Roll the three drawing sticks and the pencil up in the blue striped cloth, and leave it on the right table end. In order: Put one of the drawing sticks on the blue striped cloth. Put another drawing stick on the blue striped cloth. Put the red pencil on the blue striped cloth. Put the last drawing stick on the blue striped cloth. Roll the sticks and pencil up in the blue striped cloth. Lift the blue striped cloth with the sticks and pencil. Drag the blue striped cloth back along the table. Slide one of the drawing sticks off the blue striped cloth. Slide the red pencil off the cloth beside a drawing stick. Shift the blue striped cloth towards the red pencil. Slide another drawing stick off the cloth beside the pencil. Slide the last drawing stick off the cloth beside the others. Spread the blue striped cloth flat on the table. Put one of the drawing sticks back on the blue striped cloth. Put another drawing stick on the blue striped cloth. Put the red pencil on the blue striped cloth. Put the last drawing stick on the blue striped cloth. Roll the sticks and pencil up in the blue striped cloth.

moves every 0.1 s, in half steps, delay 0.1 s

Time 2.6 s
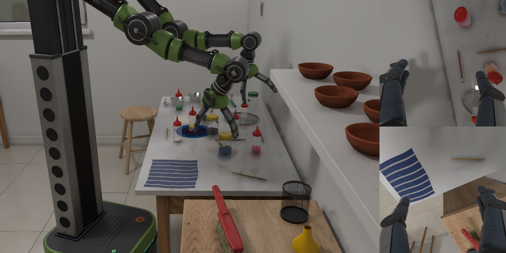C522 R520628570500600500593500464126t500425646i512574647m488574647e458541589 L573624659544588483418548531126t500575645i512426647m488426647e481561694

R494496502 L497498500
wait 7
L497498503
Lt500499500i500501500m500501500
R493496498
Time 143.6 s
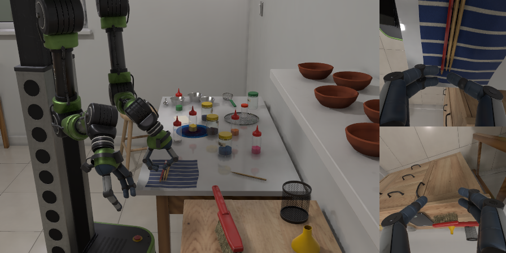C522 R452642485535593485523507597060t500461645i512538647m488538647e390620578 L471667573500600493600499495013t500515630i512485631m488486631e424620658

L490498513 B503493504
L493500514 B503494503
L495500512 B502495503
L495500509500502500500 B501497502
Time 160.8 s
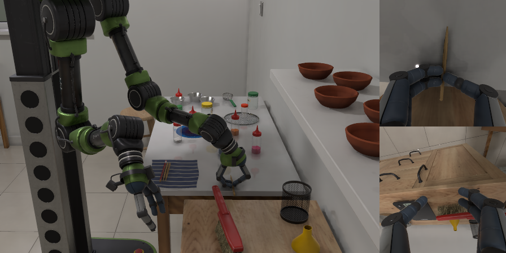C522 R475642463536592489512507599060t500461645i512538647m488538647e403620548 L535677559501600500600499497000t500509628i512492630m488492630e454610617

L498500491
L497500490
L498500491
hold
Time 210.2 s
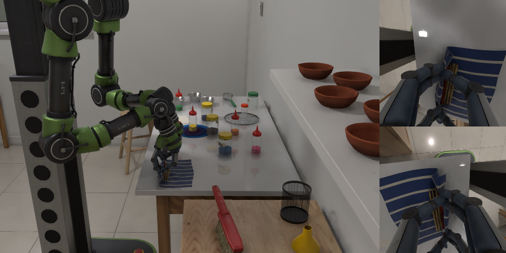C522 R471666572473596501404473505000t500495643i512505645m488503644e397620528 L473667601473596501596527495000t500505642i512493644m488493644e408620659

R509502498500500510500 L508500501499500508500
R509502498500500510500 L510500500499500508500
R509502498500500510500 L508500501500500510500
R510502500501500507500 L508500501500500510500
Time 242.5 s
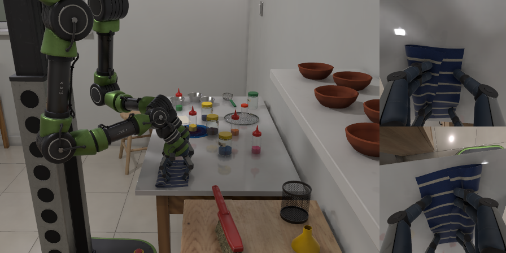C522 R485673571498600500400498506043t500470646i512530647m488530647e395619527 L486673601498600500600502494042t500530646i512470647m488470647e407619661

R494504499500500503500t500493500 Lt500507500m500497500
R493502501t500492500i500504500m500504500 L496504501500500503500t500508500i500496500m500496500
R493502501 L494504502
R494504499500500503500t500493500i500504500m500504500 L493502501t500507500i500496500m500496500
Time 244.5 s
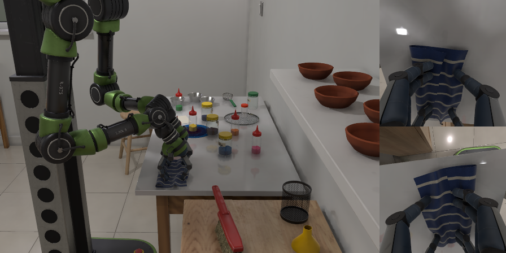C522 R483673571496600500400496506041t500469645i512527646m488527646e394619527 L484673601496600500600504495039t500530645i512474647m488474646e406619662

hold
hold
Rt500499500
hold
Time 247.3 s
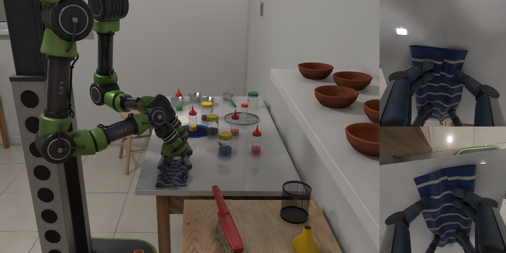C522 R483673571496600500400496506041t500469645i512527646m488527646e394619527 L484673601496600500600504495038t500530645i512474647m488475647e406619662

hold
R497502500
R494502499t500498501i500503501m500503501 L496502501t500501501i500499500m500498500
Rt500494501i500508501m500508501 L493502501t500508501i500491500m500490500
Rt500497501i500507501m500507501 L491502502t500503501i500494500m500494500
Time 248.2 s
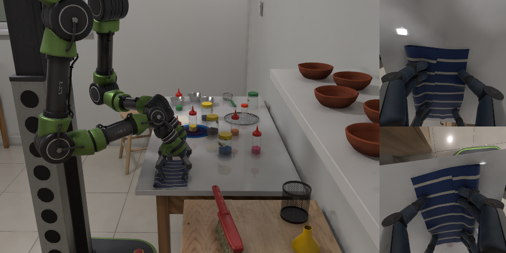C522 R482673571496600500400496506061t500460645i512539647m488539647e394619526 L482673601496600500600504495063t500541645i512461647m488461647e406619663

R500496500i500501500m500501500 L500496500
R500490500t500497500 L502488499t500504500i500500499
R498480501t500499500i500499500m500499500 L497480497499502498500t500497500i500502500m500502500
R491472502500500497500t500507500i500496500m500496500 L490472498500502497500t500489499i500507499m500507499
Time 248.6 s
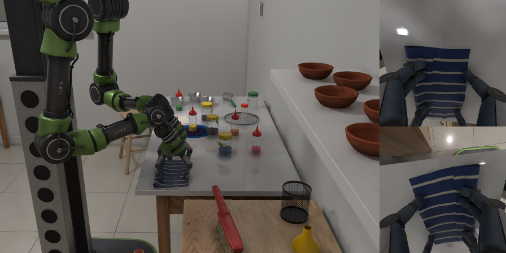C522 R482672571496600500400496506068t500455645i512540647m488540647e394619526 L482672601496600500600504495073t500549645i512459646m488458647e406619663

R480470504499500493500t500514499i500491499m500491499 L476474499501502494500t500480498i500513499m500514498
R468474503500500490500t500505500i500498500m500498500 L466478499501500492500t500495500i500502500m500502500
R457484501500500490500t500503500i500497500m500497500 L457484501500500490500t500497500i500503500m500503500
R453490500500500490500i500501500m500501500 L453490502498500488500t500503501i500497501m500497501
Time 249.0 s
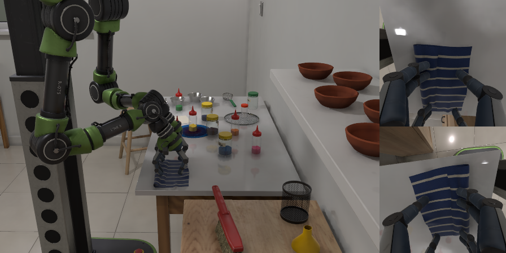C522 R479667572500600500400500506054t500464645i512535646m488535646e392618523 L478667601500600500600500494052t500535645i512466646m488467646e404618665

R452498498500500490500 L451498504498500488500
R455502498500500490500 L453502502500500490500t500500501i500499501
R464504501501500492500 L463504502499500493500
R476504502501500494500 L473502502499500496500t500499500
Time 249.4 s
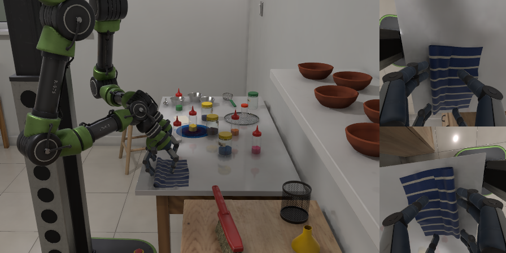C522 R471667571506600499400506506054t500464645i512535646m488535646e387615515 L470667601507600500600493494055t500537646i512464647m488465647e403616674

R486502501
hold
L497500500
R500500500
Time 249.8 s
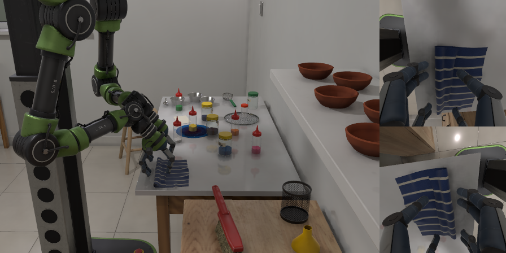C522 R468667572508600500400508506055t500464645i512535646m488535646e386614511 L468667601508600499599492494054t500536645i512465647m488465647e403615678

hold
L500500500t500499500i500501500m500501500
R506498501t500504500i500497500m500497500 L507500499500498500500t500496499i500504499m500503499
R514498501500498500500t500503500 L516500497t500497500i500504500m500503500
R528496500498494501500t500504500i500497500m500497500 L530500499501494502500t500496499i500504499m500504499
R543496499500492503500t500511498i500491499m500491499 L543500499501492504500t500490498i500508499m500508499
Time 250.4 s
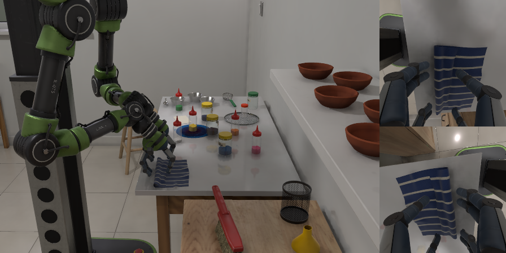C522 R469667572508600500400508506051t500466645i512533646m488534646e386614512 L469667601508600499600492495049t500533645i512467646m488467646e404615677

R552496501498492504500t500504500i500495500m500495500 L553500498501490504500t500496500i500505500m500504500
R555500501499492506500t500504500i500496500m500496500 L558500499501492504500t500497501i500504501m500503501
R555504501t500502502i500496501m500496501 L558504499501494504500t500498502i500503501m500503501
R554510500501498504500t500503500i500498500m500498500 L557510500499498506500t500497501i500504500m500504501
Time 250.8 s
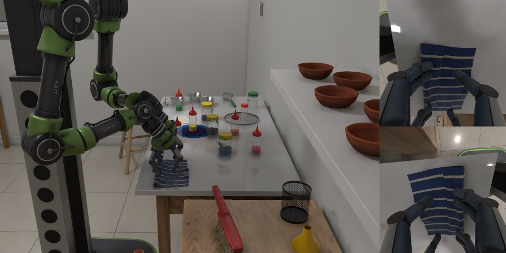C522 R477667572505600499400505501039t500472645i512528646m488528646e389617520 L477667601505600500600495499038t500528645i512473646m488472646e404618669

R546518499499500506500t500511497i500492498m500492498 L547518500499498506500t500496500m500505500
R537524498t500502500i500499500m500499500 L537524501t500495499i500505499m500504499
R524524498500500503500t500507498i500494499m500494499 L524524501500500503500t500499500i500501500m500501500
R514520499t500497502i500500501m500500501 L514520501m500501500
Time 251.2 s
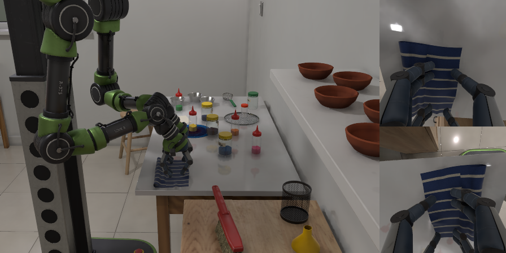C522 R486670572502600499400502500026t500480644i512522645m488522645e394619526 L486670601502600500600498501030t500524645i512477646m488477647e407619662

Rt500503500i500497500m500497500
R500504500500500500500t500496502i500502501m500502501
Rt500497501
hold
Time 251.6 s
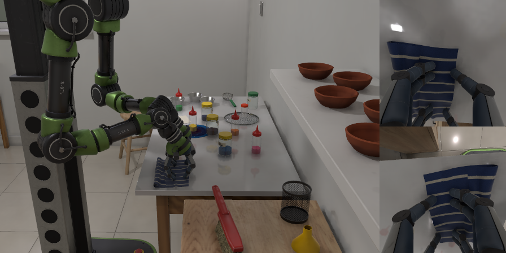C522 R488672571501600499400501500025t500480645i512521646m488521646e395619528 L488673601501600500600499501029t500524646i512477647m488478646e408620660

hold
hold
R497502500 L498502501
R497504500 L498504501
R497506500 L498506501
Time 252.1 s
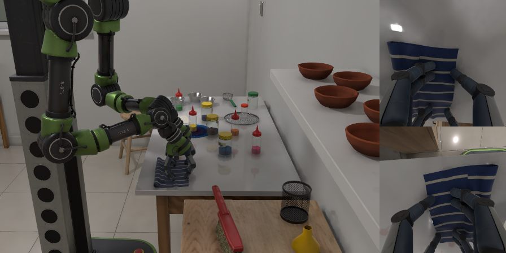C522 R488672571501600499400501500030t500476646i512523647m488523647e395619528 L488673601501600500600499501029t500524646i512477647m488478646e407620660

R500506500 L500508500
R500508500
R500508500 L498506501m500499500
hold
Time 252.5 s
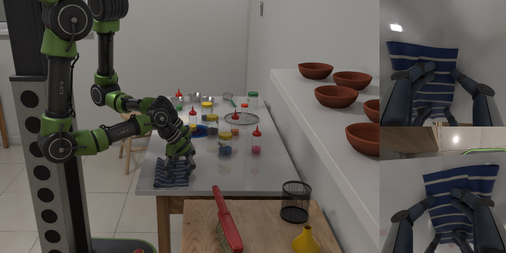C522 R488673571501600499400501500029t500477646i512523647m488523646e395619528 L488673601501600500600499501029t500524645i512477646m488478646e408620660

R500506500
L500504500m500499501
hold
Rt500499500m500500501 Li500500501
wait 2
R500504500t500502500i500499500m500499500 Lt500498500i500502500m500501500
R500504500500500503500t500507498i500496499m500496499 L498506501501500502500t500494498i500505499m500505499
Rt500511497i500492498m500492498 Lt500489497i500508498m500508498
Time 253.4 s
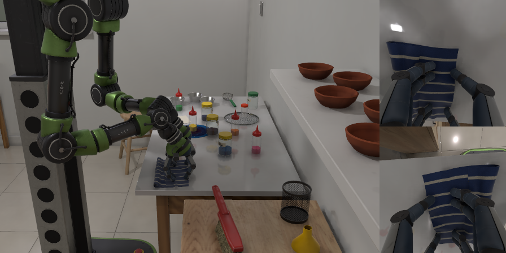C522 R488673571501600500400501500029t500476645i512523646m488522646e396619528 L488673601501600500600499501028t500524645i512478647m488478647e408620660

Rt500512496i500490498m500491498 Lt500488496i500509497m500510497
Rt500509497i500492498m500492498 Lt500490497i500508498m500508498
R500502500t500507498i500493499m500494499 Lt500493498i500506499m500506499
R500504500m500496499
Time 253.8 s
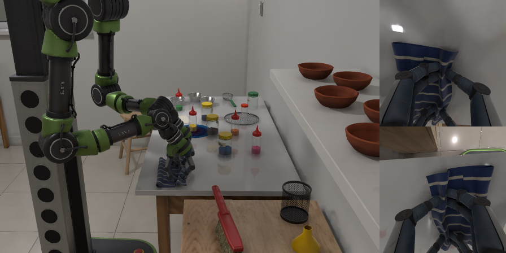C522 R488674571500600499400500500008t500489642i512514644m488514644e396620528 L488674601500600500600500501007t500511642i512487644m488487644e408620660

Rt500501501i500498500m500498500 L499502498t500500501
R497504500t500498502i500501501m500500501 L499504498t500502502i500499501m500500501
R497506500t500496503i500503502m500502502 L500506500t500504503i500498502m500498502
Rt500496502m500503502 Lt500504502i500497502m500497502
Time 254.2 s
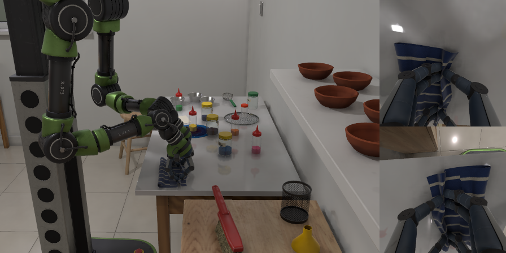C522 R488674571500600499400500500002t500492642i512510644m488510644e396619528 L488674601500600500600500501001t500509642i512490644m488491643e408620660

Rt500496502i500503502 Lt500504502
R500506500t500496502m500503502 Lt500504502i500497502m500497502
Rt500495502i500504502m500504502 L498506501t500505502i500496502m500496502
Rt500496502i500503502 Lt500503502i500497502m500497502
R497506500t500500501i500500501m500501501 L498506501t500500501i500500501m500500501
Rt500503500i500498500m500499500 Lt500498500i500501500m500501500
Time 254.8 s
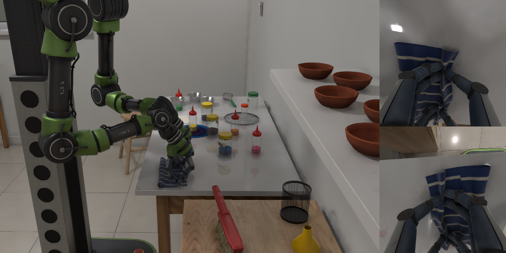C522 R488673571500600499400500500005t500489643i512511645m488511645e396619528 L488673601501600500600499501004t500511643i512489645m488490645e408620660

R497506500 L498504501
Rt500505498i500496499m500496499 Lt500496498i500503499m500503499
R499504498t500505498i500496499m500496499 Lt500496498i500503499
Rt500506498i500495499m500495499 L498506501t500494498i500505499m500505499
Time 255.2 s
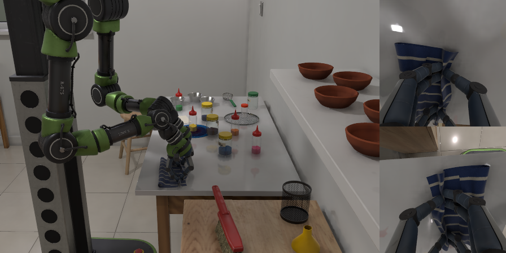C522 R488674571500600499400500500000t500493642i512508644m488509644e396619528 L488674601500600500600500501000t500508642i512491644m488492644e408620660

Rt500505498i500496499m500496499 Lt500495498i500504499m500504499
R499504498t500505498m500496499 Lt500495498i500504499
R500506500i500496499 Lt500495498i500504499m500504499
hold
Rt500504499m500497500
Rt500505498m500496499 Lt500494498
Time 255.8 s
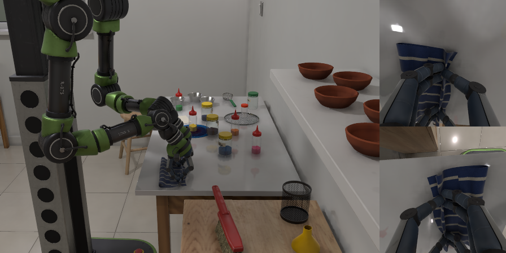C522 R488674571500600499400500500000t500494643i512507644m488507644e396619528 L488674601500600500600500501000t500506642i512493644m488494644e408620660

Rt500506498i500495499 L500506500i500504499
hold
R497504500m500495498 Lm500504499
Rt500507497i500494498
R499506498 L498504501
Li500505499
hold
Lm500505498
Lt500493497i500505498
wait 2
R497504500
R497502500 L498502501
R497498500500500497500 L496498501499500498500
R496494498 L494494502
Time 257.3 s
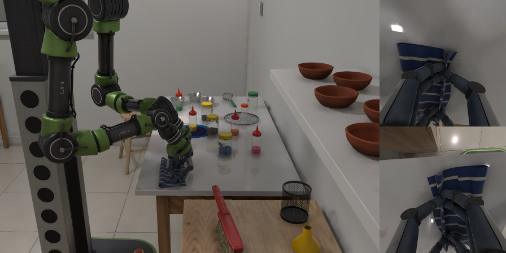C522 R488674571500600499400500500000t500494643i512506645m488507644e396619528 L488673601500600500600500501000t500506643i512494644m488494644e408620660

R494488499501498494500 L491488502499500496500
R492482499501498494500 L491482502501500494500
R489480499501500492500 L488478502499500493500
R487478500501500492500 L488478502499500493500
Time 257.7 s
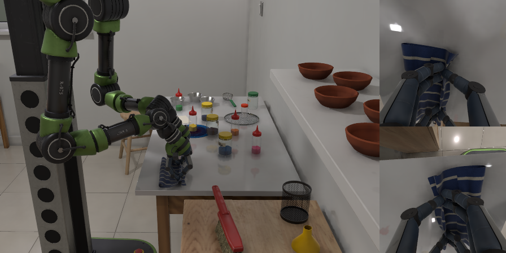C522 R487672571503600500400503499000t500495643i512506645m488507644e394619527 L487672601502600500600498501000t500506643i512494644m488494644e407619661

R484478500500500490500 L484478500500500490500
R482480500500500490500 L483478501500500490500
R480482501500500490500 L482480500500500490500
R480484501500500490500 L480482501500500490500
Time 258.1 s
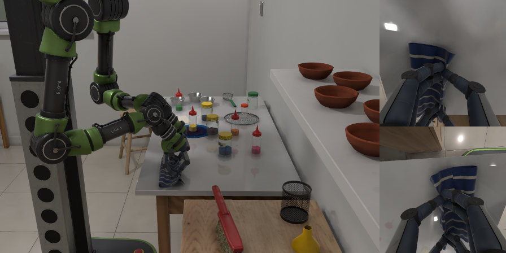C522 R485668571508600500400508499000t500495643i512506645m488507644e391618524 L485668601508600500600492501000t500506643i512494644m488494644e405619665

R478484502500500490500 L479484499501500489500
R479486499500500490500 L477486501501500489500
R476488499501500489500 L477490501501500489500
R476490499501500489500 L477492501500500490500
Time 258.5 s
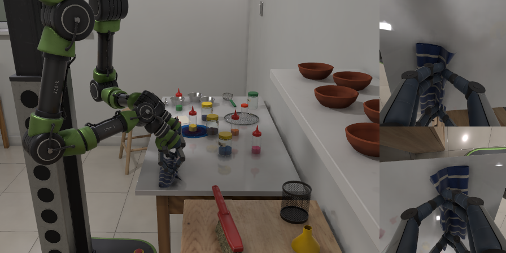C522 R482665572514599500401514499000t500495643i512506645m488507644e388616519 L482665601514599500599486501000t500506643i512494644m488494644e404617669

R474492500501500489500 L476492499500500490500
R476492499500500490500 L474494500500500490500
R474496500500500490500 L474496500500500490500
R474500500500500490500 L474498500500500490500
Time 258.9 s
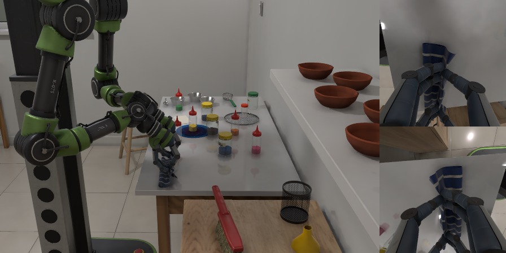C522 R478664571521598500402521499000t500495643i512506645m488507644e385614513 L478663601521598500598479501000t500506643i512494644m488494644e404616674

R474502500501500492500 L476500502500500490500
R477502501501500492500 L477500501501500492500
R482502500 L480502501501500494500
R484502500501500494500 L484502500499500496500
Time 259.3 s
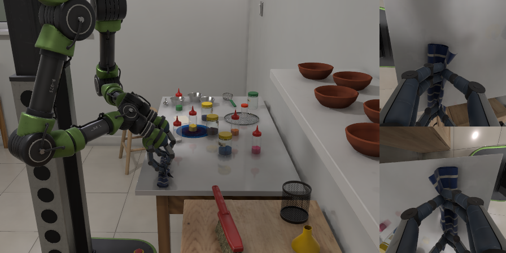C522 R473664571526596500404526499000t500495643i512506645m488507644e385612507 L474663601527596500596473501000t500506643i512494644m488494644e406615679

R489502499 L488502502500500497500
R492500499 L493502501500500497500
R496500498499500498500 L496500501
hold
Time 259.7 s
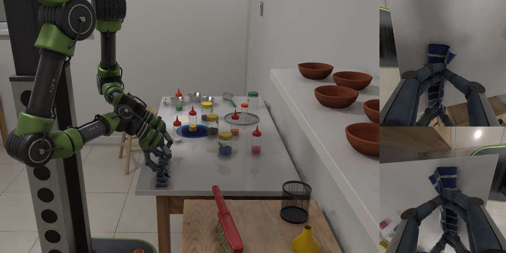C522 R471664571529596500404529499000t500495643i512506645m488507644e385611503 L471664601529596500596471501000t500506643i512494644m488494644e407614681

hold
R500500500
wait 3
R497500500 L497500500
R494502499 L493502501
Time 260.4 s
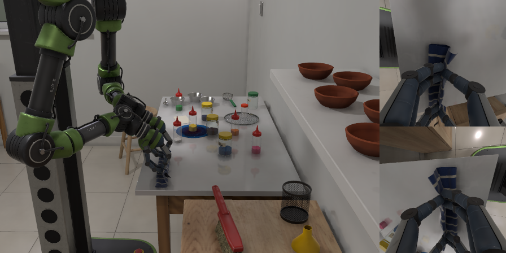C522 R471664571529596500404529499000t500495643i512506645m488507644e386611503 L471664601529596500596471501000t500506643i512494644m488494644e408614682

R490502500500500497500 L487504500500500497500
R486504499 L483506501
R482506500500500497500 L480506501499500496500
R477508498500500497500 L480508501499500496500
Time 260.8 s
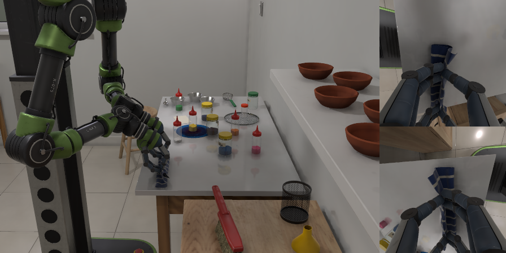C522 R470665571530595500405530499000t500495643i512506645m488507644e386610501 L469664601530595500595470501000t500506643i512494644m488494644e409614683

R477508498500500497500 L480510501499500496500
R479510499500500497500 L480512501501500494500
R482512500500500497500 L480512501
R482514500500500497500 L480514501
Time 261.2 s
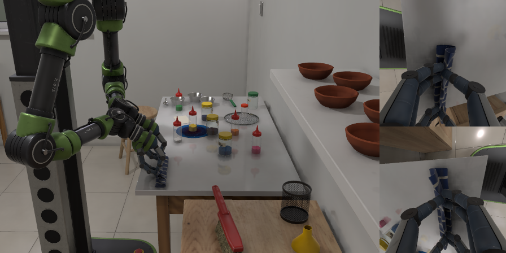C522 R466666571532595500405532499000t500495643i512506645m488507644e388609497 L466666601533594500594467501000t500506643i512494644m488494644e412613685

R482514500500500497500 L483514501
R482512500 L483512501
R487510500 L487510500499500498500
R492508499 L490506500
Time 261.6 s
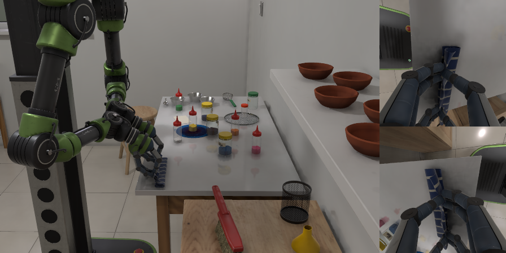C522 R463668571534594500406534499000t500495643i512506645m488507644e392608494 L463668601534594500594466501000t500506643i512494644m488494644e415613686

hold
hold
hold
hold
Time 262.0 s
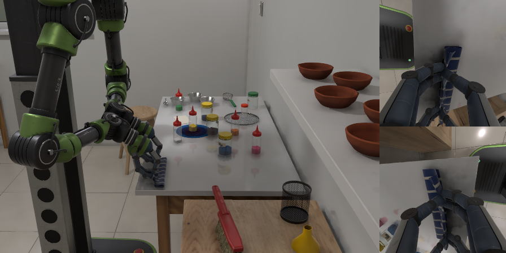C522 R462669571534594500406534499000t500495643i512506645m488507644e393608493 L462669601534594499594466501000t500506643i512494644m488494644e416613686

hold
R494500499500500503500 L496502501501500502500
R490502500499500506500t500501499i500499499m500499500 L490502500502500506500t500499499i500500499m500500499
R484502500499500508500t500491501i500508501m500508501 L486502501500500510500t500509501i500492501m500492501
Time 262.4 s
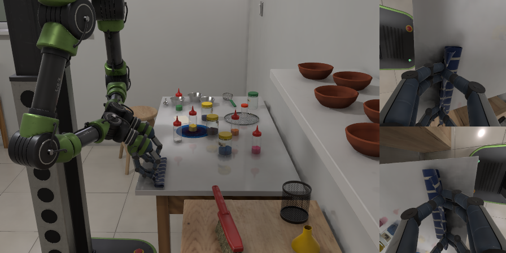C522 R462669571533594500406533499000t500495643i512506645m488507644e393608493 L462669601534594500594466501000t500506643i512494644m488494644e416613686

R484502500499500508500t500484503i500514502m500513502 L484502500499500511500t500515503i500486502m500486502
R488500502501500507500t500484503i500514502m500513502 L489500499499500508500t500515503i500487502m500486502
R493500501501500507500i500509501 L492500499499500506500
R496498501499500506500t500496500 L494498499499500506500m500496501
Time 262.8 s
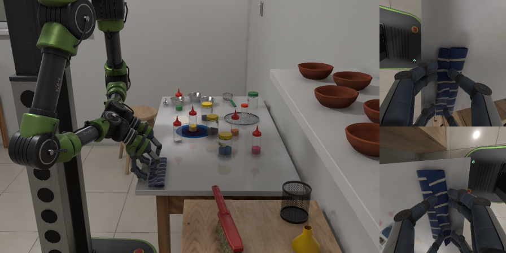C522 R460670571528596500404528499022t500480645i512519647m488518646e393608493 L459670601528596500596472501021t500520645i512481646m488481646e415613686

R496498501499500506500t500499500 L496498501501500507500
R493498501499500508500 L494498499502500509500
R490500500500500510500 L493496501500500510500
R489498499500500513500 L490498500500500513500
